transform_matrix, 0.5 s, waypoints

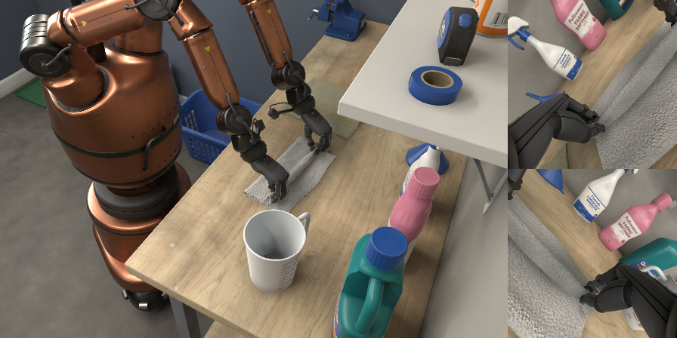R 613 -99 913, 5 0 -100, 99 -12 5, 3, tips 12 32 105, 18 47 107, 4 49 106, -12 49 106. L 634 102 906, 2 0 -100, -99 12 -2, 3, tips 15 -34 104, 17 -50 107, 3 -49 106, -13 -50 106. Camera 892 -740 1705, -33 62 -72, 88 48 1
right matrix: 0.122 0.991 0.054 0.613 0.993 -0.122 -0.001 -0.099 0.006 0.053 -0.999 0.913; gripper: 0.003; thumb: 0.012 0.032 0.105; index: 0.018 0.047 0.107; middle: 0.004 0.049 0.106; ring: -0.012 0.049 0.106
left matrix: -0.122 -0.992 0.020 0.634 -0.992 0.122 0.001 0.102 -0.004 -0.019 -1.000 0.906; gripper: 0.003; thumb: 0.015 -0.034 0.104; index: 0.017 -0.050 0.107; middle: 0.003 -0.049 0.106; ring: -0.013 -0.050 0.106

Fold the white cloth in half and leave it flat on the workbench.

right matrix: 0.127 0.937 0.324 0.623 0.992 -0.121 -0.041 -0.103 0.001 0.327 -0.945 0.918; gripper: 0.081; thumb: 0.013 -0.012 0.103; index: 0.018 0.089 0.105; middle: 0.003 0.091 0.105; ring: -0.010 0.090 0.102
left matrix: -0.125 -0.938 0.324 0.648 -0.992 0.117 -0.044 0.099 0.004 -0.327 -0.945 0.917; gripper: 0.081; thumb: 0.013 0.012 0.103; index: 0.018 -0.090 0.104; middle: 0.003 -0.091 0.105; ring: -0.011 -0.090 0.103
